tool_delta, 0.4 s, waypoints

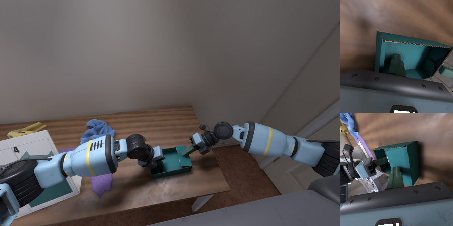R 70 509 267, -72 68 -14, 67 74 13, 0. L -45 572 245, 40 91 8, 90 -41 17, 0. Base. Camera 587, 0 68 74, 100 0 0

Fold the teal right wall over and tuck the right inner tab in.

R502537469500500500500 L499494512502499499500 B500500500
